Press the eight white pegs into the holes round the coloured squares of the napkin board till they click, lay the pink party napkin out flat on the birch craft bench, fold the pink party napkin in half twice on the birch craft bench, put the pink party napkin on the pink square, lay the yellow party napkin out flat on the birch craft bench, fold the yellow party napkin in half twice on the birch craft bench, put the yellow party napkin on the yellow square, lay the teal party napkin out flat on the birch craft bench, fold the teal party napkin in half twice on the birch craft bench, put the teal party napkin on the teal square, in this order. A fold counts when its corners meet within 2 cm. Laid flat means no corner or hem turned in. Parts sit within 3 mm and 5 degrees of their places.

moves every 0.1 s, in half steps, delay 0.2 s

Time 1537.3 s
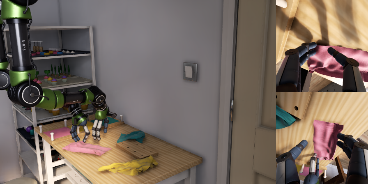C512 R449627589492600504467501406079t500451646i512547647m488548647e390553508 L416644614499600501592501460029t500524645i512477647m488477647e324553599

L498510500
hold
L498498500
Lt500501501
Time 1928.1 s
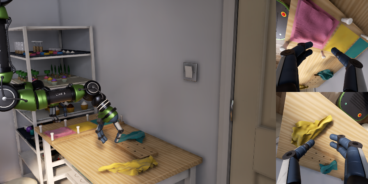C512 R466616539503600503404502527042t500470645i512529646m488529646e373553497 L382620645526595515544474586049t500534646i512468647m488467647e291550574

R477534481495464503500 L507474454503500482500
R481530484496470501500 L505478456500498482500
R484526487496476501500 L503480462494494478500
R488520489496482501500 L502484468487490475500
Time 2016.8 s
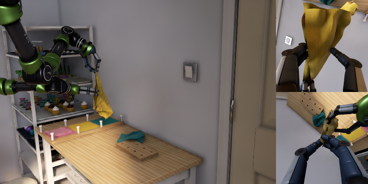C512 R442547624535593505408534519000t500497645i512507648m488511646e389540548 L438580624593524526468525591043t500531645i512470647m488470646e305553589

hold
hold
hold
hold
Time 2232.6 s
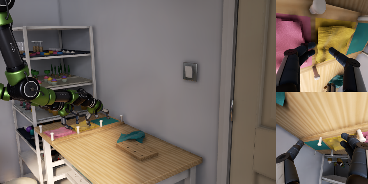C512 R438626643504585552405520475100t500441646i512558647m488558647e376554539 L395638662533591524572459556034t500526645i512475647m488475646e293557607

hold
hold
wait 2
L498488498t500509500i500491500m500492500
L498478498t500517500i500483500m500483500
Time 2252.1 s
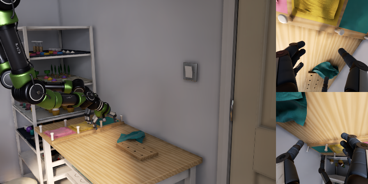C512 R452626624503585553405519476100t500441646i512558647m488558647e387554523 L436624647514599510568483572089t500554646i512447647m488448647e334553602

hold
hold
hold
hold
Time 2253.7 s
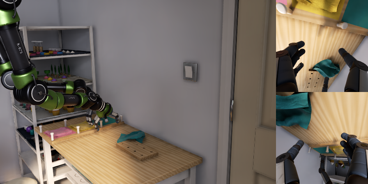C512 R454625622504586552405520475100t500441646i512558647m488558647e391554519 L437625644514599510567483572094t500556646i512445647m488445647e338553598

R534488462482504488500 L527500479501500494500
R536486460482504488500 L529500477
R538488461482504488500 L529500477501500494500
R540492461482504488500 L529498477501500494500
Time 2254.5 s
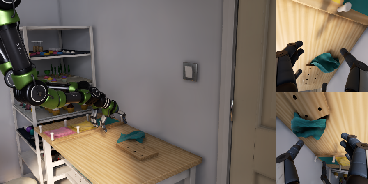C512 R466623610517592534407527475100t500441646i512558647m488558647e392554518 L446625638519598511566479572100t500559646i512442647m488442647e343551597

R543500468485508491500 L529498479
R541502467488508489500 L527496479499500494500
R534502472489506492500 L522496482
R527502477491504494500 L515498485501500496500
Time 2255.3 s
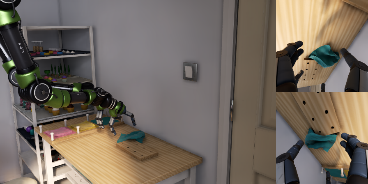C512 R478624601527594521408531477100t500441646i512558647m488558647e395553520 L455625633524597511565476572100t500559646i512442647m488442647e349549596

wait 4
L498498502
hold
hold
hold
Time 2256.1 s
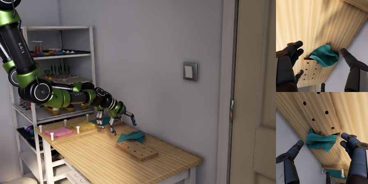C512 R479624601527594520408532478100t500441646i512558647m488558647e395553520 L455625633524596511565476572100t500559646i512442647m488442647e349549596

L485494503502498500500t500497500i500504500m500504500
L470490506t500489500i500512500m500512500
L453484511502496498500t500489500m500512500
L440478515503494496500t500489500i500512500m500512500
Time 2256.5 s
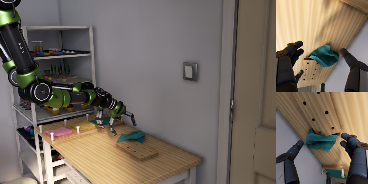C512 R479624601527594520408532478100t500441646i512558647m488558647e395553520 L454624633524596512565475572097t500558646i512443647m488444647e349549596

L436474516505494497500t500489500i500511500m500511500
L431472517504494499500t500499500i500502500m500502500
L434474515504494499500t500495500i500504500m500504500
L432474515504494499500t500496500i500504500m500503500
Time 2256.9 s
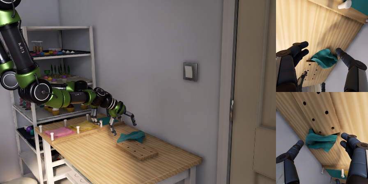C512 R479624601527594520408532478100t500441646i512558647m488558647e395553520 L445621635525596514563473573069t500544646i512458647m488458647e339553595

L434476515504494499500t500496500i500503500
L433476517504492499500i500503500m500503500
L433478519504492499500t500498500i500502500m500502500
L431480521505492497500t500494499i500505500m500504500
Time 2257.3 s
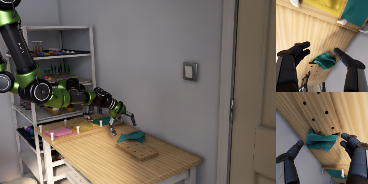C512 R479624601527594520408532478100t500441646i512558647m488558647e395553520 L434616638525595517560471575063t500541646i512461647m488461647e328556593

L430484523505492497500t500498500i500502500m500502500
L430484525505492497500i500499500m500499500
L432484525504492499500t500502500i500498500m500499500
L432484525504490499500
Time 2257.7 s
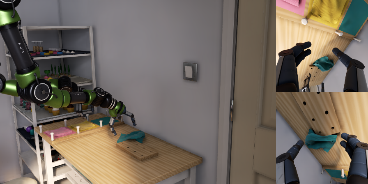C512 R479624601527594520408532478100t500441646i512558647m488558647e395553520 L422613642525595521556468577057t500537646i512464647m488463647e318557590

L432484525504490499500
L432484525505490497500
L434486524505492497500
L433488521502492498500
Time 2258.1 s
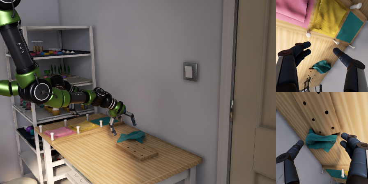C512 R479624601527594520408532478100t500441646i512558647m488558647e395553520 L411611646525594524551466579059t500539645i512462647m488463647e309557587

L435488522502492498500
L436486522504492499500
L447488520504492499500
L456490516504494499500
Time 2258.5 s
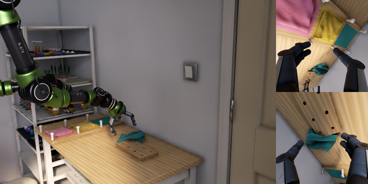C512 R478624601527594520408532478100t500441646i512558647m488558647e395553520 L400609651525593526547464581059t500539645i512462647m488463647e301556583

L474494509502496498500
hold
hold
L498498500
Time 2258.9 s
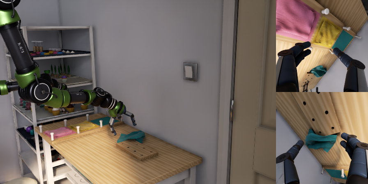C512 R478624601527594520408532478100t500441646i512558647m488558647e395553520 L393608653525592529544462581060t500539645i512462647m488463647e297555580

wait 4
Re500510498 L498498498e500510500
R500498498e498518498 Le500518500
Re497526495 Le500526500
R500496498e497532495 L500496498e500530500
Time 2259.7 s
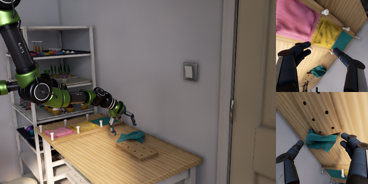C512 R479624601527594520408532478100t500441646i512558647m488558647e395554520 L393607653525592529544462582060t500539645i512462647m488463647e297555579

Re495536495 Le502534500
Re495540495 Le502540500
Re495546495 Le502544500
Re495550495 Le502548500
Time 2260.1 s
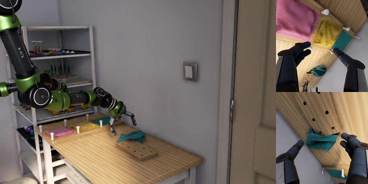C512 R479624601528594520408532478100t500441646i512558647m488558647e394559519 L393607653525592529544462582060t500539645i512462647m488463647e296560579

Re497552495 L498498500e504552503
Re496554497 Le505554503
Re498554498 Le507556504
Re500554500 Le509556506
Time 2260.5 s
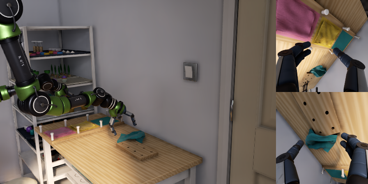C512 R479624601527594520408532478100t500441646i512558647m488558647e394567518 L393607653525592529544462581060t500539645i512462647m488463647e297568579

Re500554500 Le509556506
R498498500e502554502 Le511556506
Re502554502 Le513556507
Re504552503 Le515556509
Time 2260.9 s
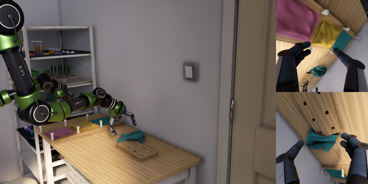C512 R479624601527594520408532478100t500441646i512558647m488558647e393576518 L393607653525592529544462582060t500539645i512462647m488463647e298577580

Re503552505 Le515556509
Re505552505 Le516556509
Re505550505 Le518554510
Re505544507 Le516548509
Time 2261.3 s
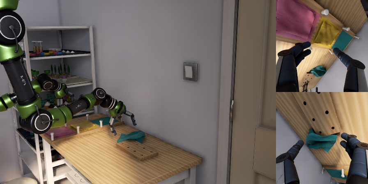C512 R479623601528594520408532478100t500441646i512558647m488558647e393585518 L393607653525592529544462581060t500539645i512462647m488463647e299586581

Re505536505 L498500498e515540509
R498500498e505530505 Le513534507
Re503524505
R498502498
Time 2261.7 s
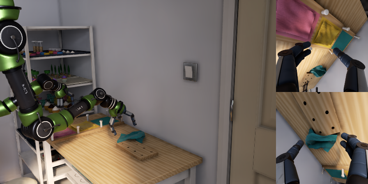C512 R479623601528594521408532478100t500441646i512558647m488558647e394592519 L393607653525592529544462582060t500539645i512462647m488463647e302595582

hold
hold
hold
R498500500t500505500i500494500m500495500
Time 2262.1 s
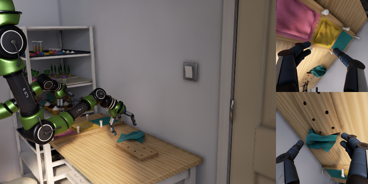C512 R479624601527594520408532478100t500441646i512558647m488558647e394595520 L393607653525592529544462582060t500539645i512462647m488463647e303598583

R499500504500504500500t500511500i500488500m500488500
R498498510502506500500t500511500i500488500
R498498512502508500500t500511500i500488500m500488500
R497498514502508500500t500511500i500488500m500488500
R497498514500508500500t500512500i500488500m500488500
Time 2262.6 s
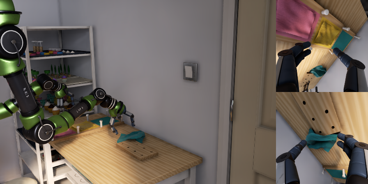C512 R479624602528594520407532480080t500451646i512547647m488547647e395595520 L393607653525592529544462582060t500539645i512462647m488463647e303598583

R497498514500508500500t500512500i500488500m500488500
R495500513502508500500t500502500i500498500m500498500
R495498513502508500500t500506499i500495499m500495499
R495498513502508500500t500501500i500499500m500499500
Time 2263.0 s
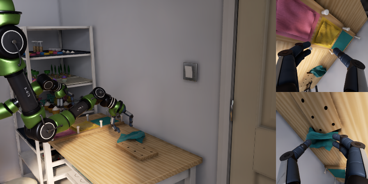C512 R478624604529594519406532484053t500464646i512534647m488534647e396595523 L393607653525592529544462582060t500539645i512462647m488463647e303598583

R497498514500508500500t500505499i500496499m500496499
R497500514500508500500t500502500i500498500m500498500
R497500514500508500500t500503500m500498500
R496500511502508500500t500500501i500500501m500500501
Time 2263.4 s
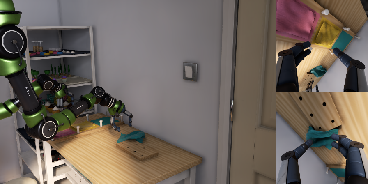C512 R478624607529594519406531489048t500467645i512532646m488532646e396594525 L393607653525592529544462582060t500539645i512462647m488463647e303598583

R498498512502508500500
R498498512502508500500
R497498514502508500500
R495500513500508500500m500499500
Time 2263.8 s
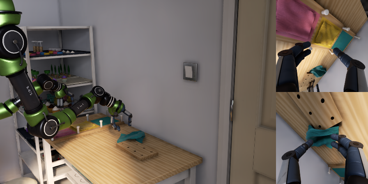C512 R478624609530594518405531494047t500467646i512531647m488532647e397593527 L393607653525592529544462582060t500539645i512462647m488463647e303598583

R495500513500508500500
R497498514500508500500
R497498514502508500500
R497500514502508500500
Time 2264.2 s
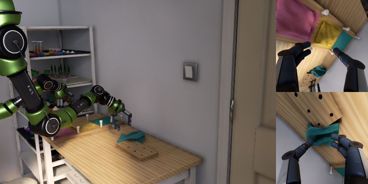C512 R477624612530594517405531498047t500467646i512531647m488531647e398592530 L393607653525592529544462582060t500539645i512462647m488463647e303598583

R497502514502508502500
R498502512500508502500
R498500512500508500500
R498500512500508500500
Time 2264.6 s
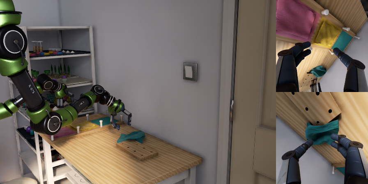C512 R477624614531594516405530503047t500467646i512531647m488531647e399591532 L393607653525592529544462582060t500539645i512462647m488463647e303598583

R497500514502508500500
R497500514502508500500
R497500514502508500500
R497500514502510500500
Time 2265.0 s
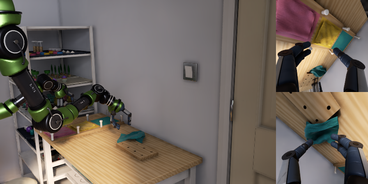C512 R477624617531594515405530508047t500467646i512531647m488531647e400590535 L393607653525592529544462582060t500539645i512462647m488463647e303598583

R498502512502510500500
R498502512500508500500
R496504511500508500500
R496502511502508500500
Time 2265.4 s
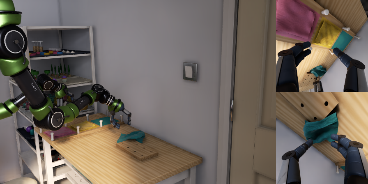C512 R476625619532594514405530513047t500467646i512531647m488531647e400588538 L393607653525592529544462582060t500539645i512462647m488463647e303598583

R498502512502508500500
R497502514502508500500
R497502514500508500500
R496504511500510500500
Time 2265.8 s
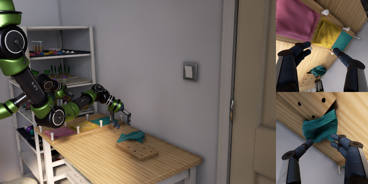C512 R476625621532594513406530517047t500467646i512531647m488531647e401587541 L393607653525592529544462582060t500539645i512462647m488463647e303598583

R496504511502510500500
R496504511502510500500
R498504512502508500500
R498504512502508500500
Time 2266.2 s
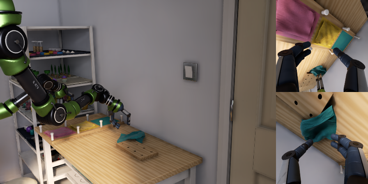C512 R475626624533594512407529523047t500467646i512531647m488531647e402585544 L393607653525592529544462582060t500539645i512462647m488463647e303598583

R496506511502508500500
R496506511502508500500
R496506511502508500500
R498504512502510500500
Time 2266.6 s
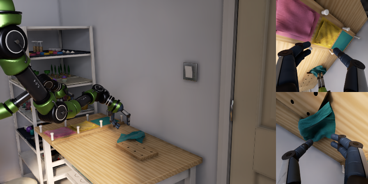C512 R475628626533594511408529528047t500467646i512531647m488531647e402583547 L393607653525592529544462582060t500539645i512462647m488463647e303598583

R498506512500510502500
R498504512500510500500
R498504512502508500500
R498506510502508500500
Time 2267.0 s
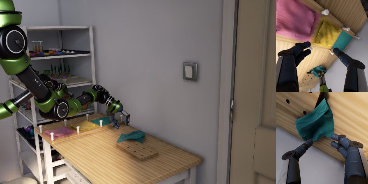C512 R475629628533594509410528533047t500467646i512531647m488531647e403581550 L393607653525592529544462582060t500539645i512462647m488463647e303598583

R498506510502508500500
R498504512502508500500
R496506511502508500500
R496506511502508500500
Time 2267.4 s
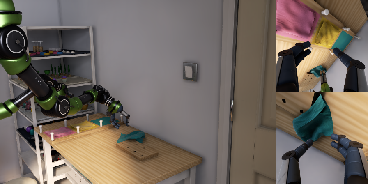C512 R474630630533594509411528537047t500467646i512531647m488531647e404579553 L393607653525592529544462582060t500539645i512462647m488463647e303598583

R498506512502508500500
R498506510500508500500
R496504507500506500500
R497500504
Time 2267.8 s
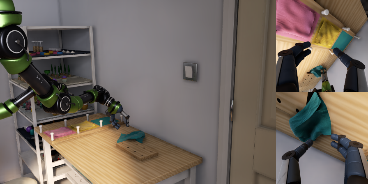C512 R474631633533594508413527542047t500467646i512531647m488531647e405576556 L393607653525592529544462582060t500539645i512462647m488463647e303598583

hold
hold
hold
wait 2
R501498496
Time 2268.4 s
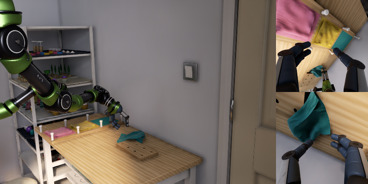C512 R474632634534594507414527543047t500467646i512531647m488531647e405574559 L393607653525592529544462582060t500539645i512462647m488463647e303598583

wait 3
Rt500504500i500496500m500496500
R498502500t500506500i500494500m500494500
R496506499t500506500
R496508501t500506500i500494500m500495500
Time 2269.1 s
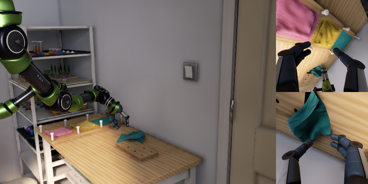C512 R474632634534594507414527543044t500469646i512530647m488529647e405574558 L393607653525592529544462582060t500539645i512462647m488463647e303598583

R496510501t500504499i500497499m500497499
R498510502i500497500m500498500
R496512501i500499500
R496512501
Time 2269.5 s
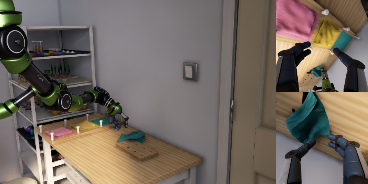C512 R473633634534594507414527543031t500476646i512524647m488524647e405574559 L393607653525592529544462582060t500539645i512462647m488463647e303598583

R495512503
R495512503
R496512501
R496512501
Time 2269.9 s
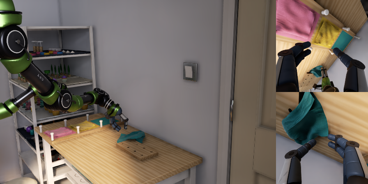C512 R473636635534594507414528543030t500476645i512523647m488523647e405573560 L393607653525592529544462582060t500539645i512462647m488463647e303598583

R496512501
R496512499
R498514500
R498512498
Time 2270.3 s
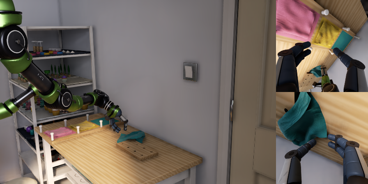C512 R472638635534594507414527543030t500476645i512523647m488523647e405572561 L393607653525592529544462582060t500539645i512462647m488463647e303598583

R500512498
R500512498
R500514498
R499514496
